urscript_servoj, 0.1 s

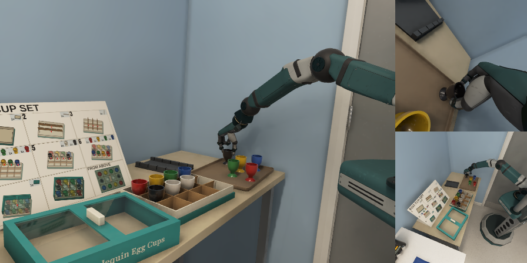R joints -24 63 58 20 -22, 753 316 63, 16 -18 -97, 74 67 0, 22, tips 15 20 124, 15 72 125, 6 44 71. Torso joints 618. Base. Camera -521 615 354, 98 -13 -16, -12 -99 6
servoj([-0.4266, 1.1047, 1.0110, 0.3434, -0.3911])
rq_move(195)
set_thumb([0.015, 0.020, 0.124])
set_index([0.015, 0.072, 0.125])
set_middle([0.006, 0.044, 0.071])
set_torso([0.618])
set_base([0.000, 0.000, 0.0000])

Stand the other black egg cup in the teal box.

servoj([-0.4254, 1.0715, 1.0160, 0.3710, -0.3920])
rq_move(234)
set_thumb([0.016, 0.033, 0.122])
set_index([0.017, 0.059, 0.123])
set_middle([0.006, 0.044, 0.068])
set_base([0.000, 0.000, 0.0003])
